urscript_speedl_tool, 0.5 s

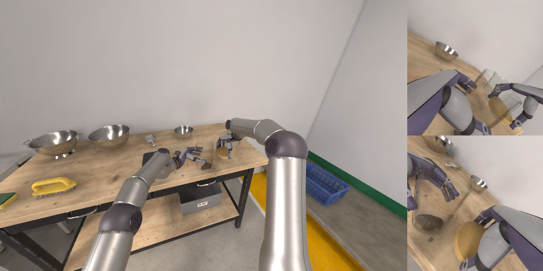R 126 491 675, -1 100 3, -50 -3 86, 90, tips 16 1 137, 28 107 138, 6 109 138, -16 102 134. L -9 484 633, 94 27 21, 21 1 -98, 91, tips 17 0 137, 28 -109 138, 6 -107 138, -17 -104 134. Camera 571, 0 49 87, 100 0 0

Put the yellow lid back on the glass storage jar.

speedl(in_tool([0.029, -0.023, -0.228, -0.27, -0.04, 0.04]), a=5) # right
rq_move(73) # right
set_thumb([0.000, 0.000, 0.000]) # right
set_index([0.000, 0.000, 0.000]) # right
set_middle([0.000, 0.000, 0.000]) # right
set_ring([0.000, 0.000, 0.000]) # right
speedl(in_tool([0.000, 0.000, 0.000, 0.00, 0.00, 0.00]), a=5) # left
rq_move(70) # left
set_thumb([0.000, 0.000, 0.000]) # left
set_index([0.000, 0.000, 0.002]) # left
set_middle([0.000, 0.000, 0.002]) # left
set_ring([0.000, 0.002, 0.000]) # left
